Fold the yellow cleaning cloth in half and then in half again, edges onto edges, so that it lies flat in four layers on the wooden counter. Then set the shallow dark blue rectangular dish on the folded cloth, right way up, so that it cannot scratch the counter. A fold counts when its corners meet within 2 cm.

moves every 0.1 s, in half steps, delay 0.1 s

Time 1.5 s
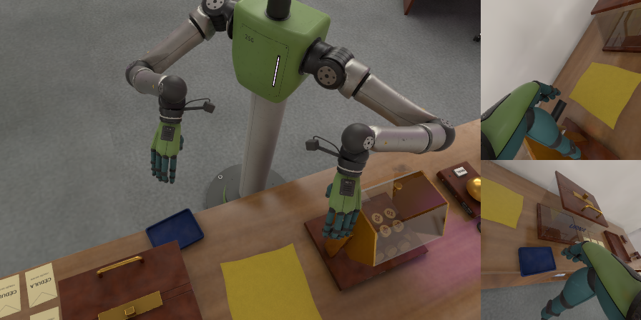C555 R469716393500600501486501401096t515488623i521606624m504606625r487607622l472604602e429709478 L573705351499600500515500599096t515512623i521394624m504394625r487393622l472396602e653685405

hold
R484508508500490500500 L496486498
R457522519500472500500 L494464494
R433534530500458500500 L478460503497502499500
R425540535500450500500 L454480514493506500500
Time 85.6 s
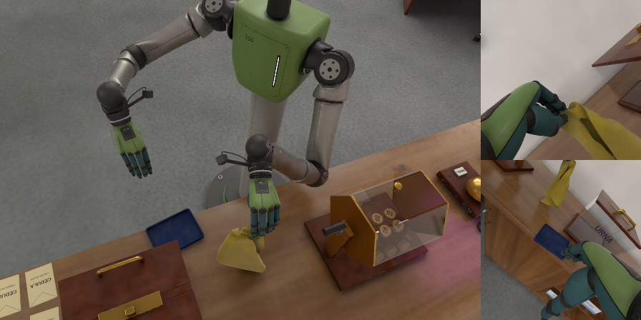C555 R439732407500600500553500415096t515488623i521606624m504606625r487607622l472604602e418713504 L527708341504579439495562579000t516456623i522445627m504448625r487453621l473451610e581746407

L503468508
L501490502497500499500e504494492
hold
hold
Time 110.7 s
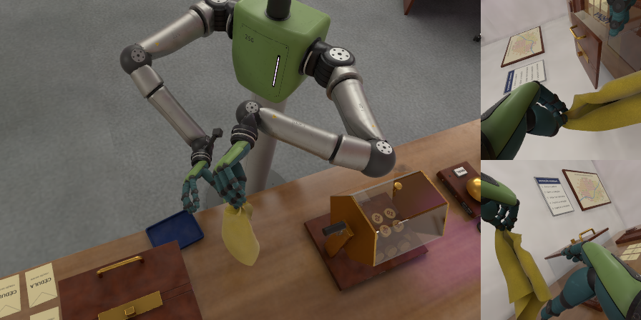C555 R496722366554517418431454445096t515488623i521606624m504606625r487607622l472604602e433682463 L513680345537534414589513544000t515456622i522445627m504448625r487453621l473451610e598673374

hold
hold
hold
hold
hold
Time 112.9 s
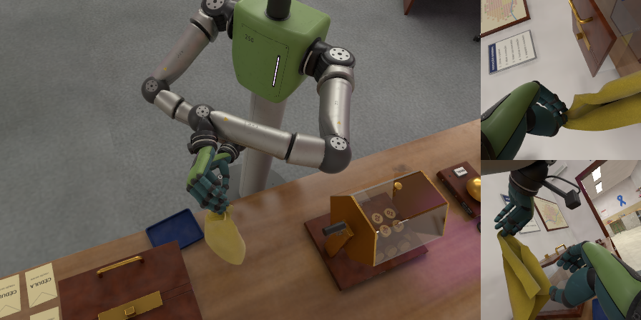C555 R499719372506515401412453487044t515518624i521577626m504577625r488578622l473580610e446717465 L501680341568534435565513575000t515455622i522445627m504447625r487453621l473451610e568669375

R513498491500520500500t500498500e553544494 L483500492500484500500e464450514
R511498491499520498500e555540492 L484500494500486500500e463452517
R511498491497522499500e556538494 L484498494498486501500e463460517
R512498492498520501500e554534495 L486498493498486501500e465472516
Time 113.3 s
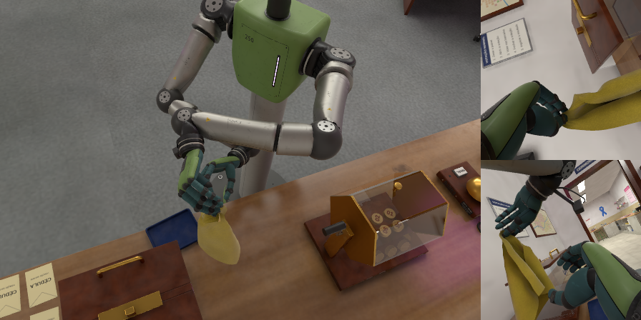C555 R501718370491514401412453502046t515516624i521577625m504577625r488578622l473580610e458726463 L498680340575534443556513582000t515455622i522445627m504447625r487453621l473451610e559659378

R507498496500512500500e534520497 L491500497500492500500e478484510
L497500499
hold
hold
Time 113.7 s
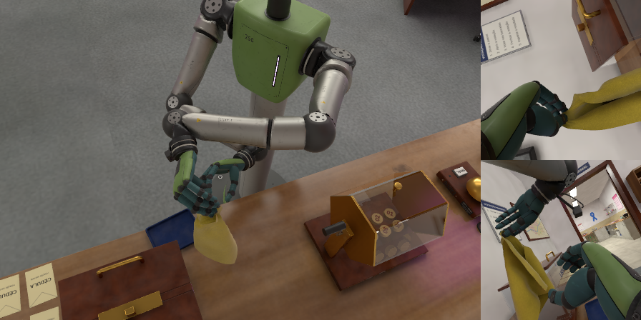C555 R502718369485514402412453506046t515516624i521577625m504577625r488578622l473580610e462728463 L497680340577534446553513584000t515455622i522445627m504447626r487453621l473451610e557657380

hold
hold
hold
L500500500500498500500
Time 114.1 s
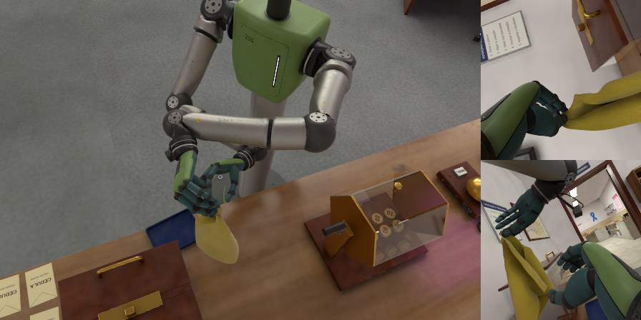C555 R502718369485514402412453506046t515516624i521577625m504577625r488578622l473580610e462728463 L497680340577534446553513584000t515455622i522445627m504447626r487453621l473451610e557657380

hold
hold
hold
hold
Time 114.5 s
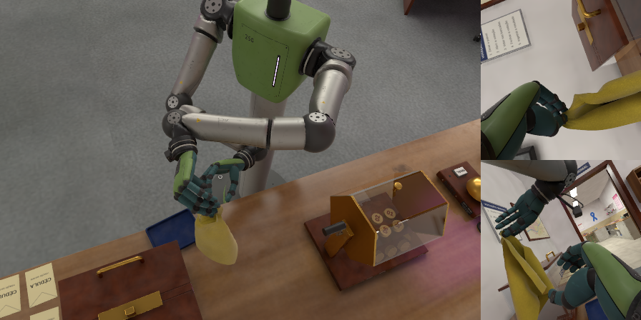C555 R502718369485514402412453506046t515516624i521577625m504577625r488578622l473580610e462728463 L497680340578534447552513584000t515455622i522445627m504447626r487453621l473451610e557658380

hold
hold
hold
hold
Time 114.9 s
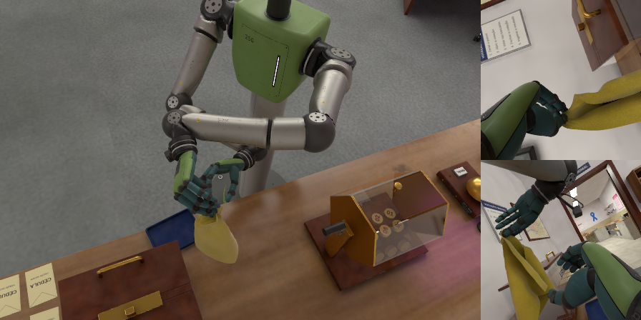C555 R502718369485514402412453506046t515516624i521577625m504577625r488578622l473580610e462728463 L497680340578534447552513584000t515455622i522445627m504447626r487453621l473451610e557658380

hold
hold
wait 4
R497502485498502497500t500501500r500497500l500497500
R496504469498504494500t501511499i500495500m500497500
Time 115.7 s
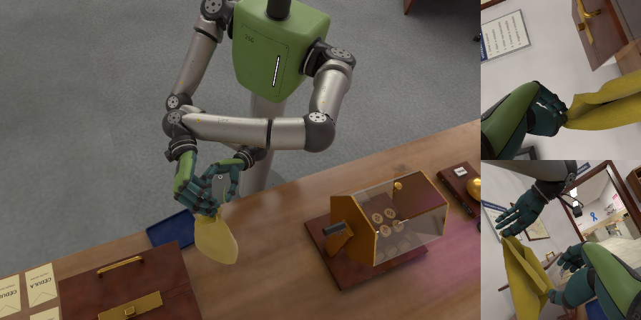C555 R502718369485514402412454507046t515516624i521577625m504577625r488578622l473580610e463728463 L497680340578534447552513584000t515455622i522445627m504447626r487453621l473451610e557658380

R497506463500504493500t500502500i500498500m500498500l499500500
R497506466498504494500t501508499i500495500m500497500l500499500
R493504468498504494500t500497500i500500501m500499500
R495504470499502496500i500501500
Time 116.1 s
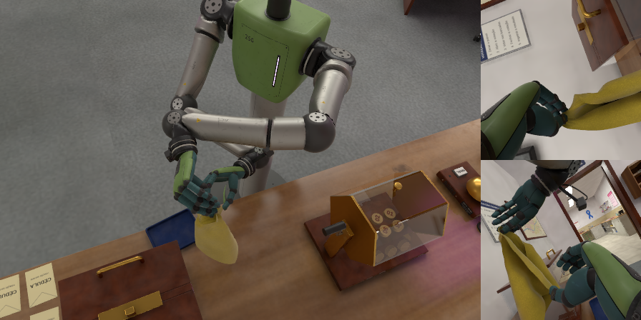C555 R501719361483513402410458510035t515523624i521573625m504574625r488575622l473578610e469728460 L497680340578534447552513584000t515455622i522445627m504447626r487453621l473451610e557658380

R495504474e511488488
R496504476
R496502476
R495502477
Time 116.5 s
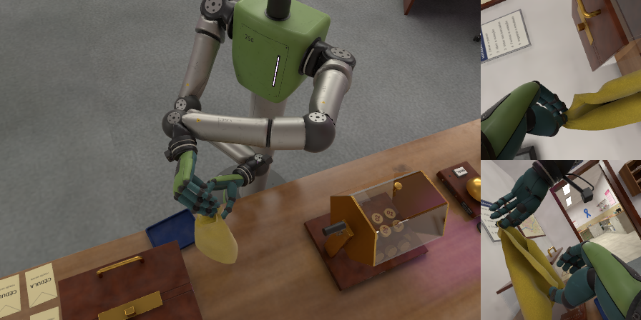C555 R500720355482514403409460511040t515520624i521575625m504574625r488575622l473577610e471726457 L497680340578534447552513584000t515455622i522445627m504447626r487453621l473451610e557658380

R496502476
R497504481
R497502488
hold
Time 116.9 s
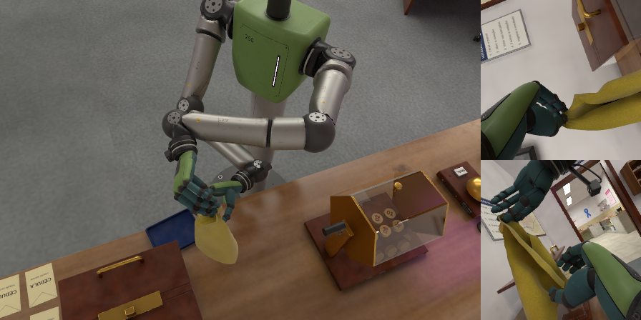C555 R499720351482514403409459511040t515520624i521575625m504574625r488575622l473577610e473725456 L497680340578534447552513584000t515455622i522445627m504447626r487453621l473451610e557658380

hold
hold
R500498500t500504501i500495500m500495500r500495500l500497500
R500496500
R502494499t500504500i500495500m500495500r500495500l500497500
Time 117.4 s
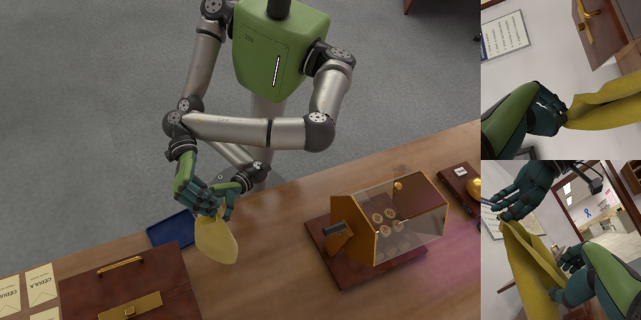C555 R499720350482514403409459511035t515521624i521572625m504571625r488573622l473575610e473725456 L497680340578534447552513584000t515455622i522445627m504447626r487453621l473451610e557658380

R500494500t500505500i500495500m500495500r500495500l500496500
R500496500t500505500i500496500m500495500r500495500
Rt500504500i500495500m500495500r500495500l500496500
Rt500505500i500495500m500495500r500495500l500495500
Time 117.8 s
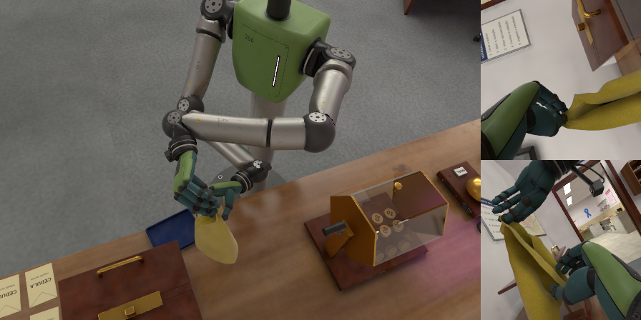C555 R499719350482514403409460511024t515527625i521566625m504565625r488566622l473571610e473725456 L497680340578534447552513584000t515455622i522445627m504447626r487453621l473451610e557658380

Rt500505500i500495500m500495500r500495500l500495500
Rt500505500i500495500m500495500r500495500l500494500
Rt500505500i500495500m500495500r500495500l500494500
Rt500505500i500495500m500495500r500494500l500494500
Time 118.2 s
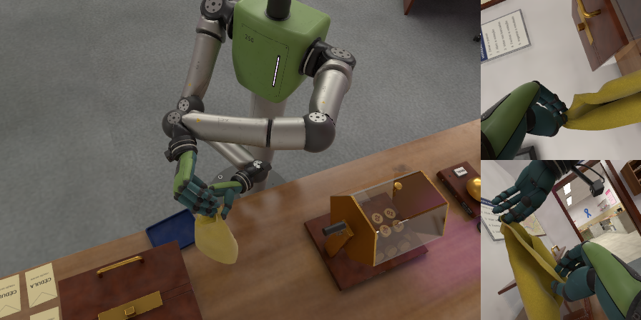C555 R499719350482514403409459511012t515533625i521560625m504559625r488560622l473564610e473725456 L497680340578534447552513584000t515455622i522445627m504447626r487453621l473451610e557658380

Rt500505500i500495500m500495500r500494500l500494500
Rt500505500i500495500m500495500r500494500l500494500
Rt500505500i500494500m500494500r500494500l500494499
Rt499505500i500494500m500494500r500494500l500494499
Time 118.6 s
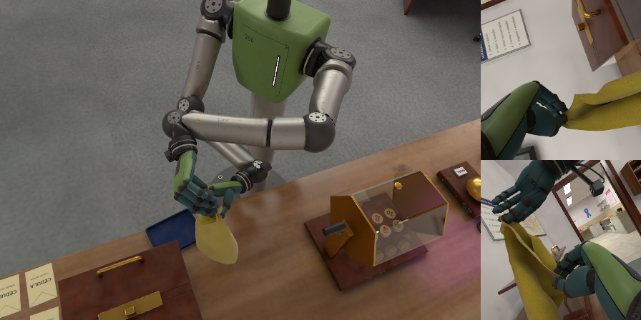C555 R499719350482514403409459511000t515539625i521554626m504552626r488553622l472556610e473725456 L497680340578534447552513584000t515455622i522445627m504447626r487453621l473451610e557658380

Rt500507499i500493498m500495499l500494500
Rt500508499
Rt500514495i499492497m500496498
Rt503531487i498483493m501492496
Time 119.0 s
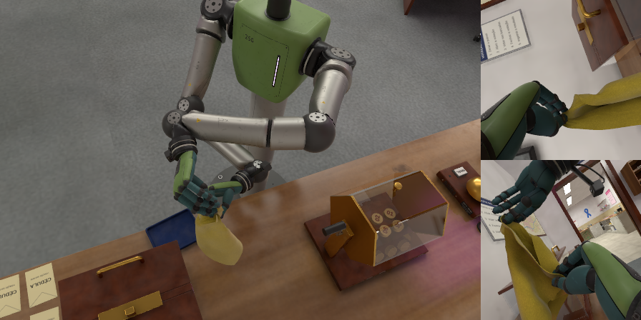C555 R499719350482514403409460511000t515537626i522551626m504549626r488548622l472550610e473725456 L497680340578534447552513584000t515455622i522445627m504447626r487453621l473451610e557658380

Rt505545475i497475488m501488493
Rt507548471i497473486m501487492l500499500
Ri498473486
hold
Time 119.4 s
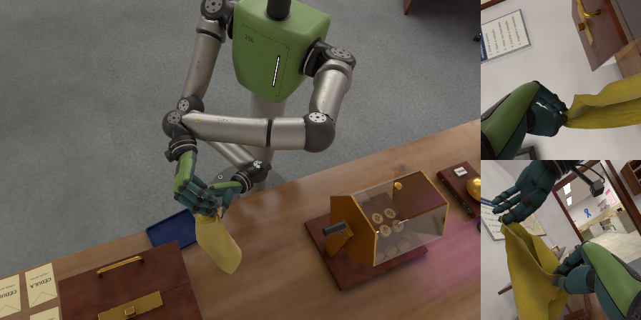C555 R499719350482514403409460511000t516539626i522551626m505548626r488548622l472549609e473725456 L497680340578534447552513584000t515455622i522445627m504447626r487453621l473451610e557658380

hold
hold
hold
hold
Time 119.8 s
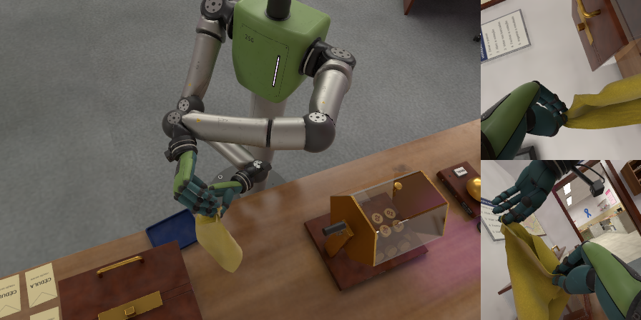C555 R499719350482514403409460511000t516540625i522551626m505548625r488548622l472549609e473725456 L497680340578534447552513584000t515455622i522445627m504447626r487453621l473451610e557658380

hold
hold
hold
hold
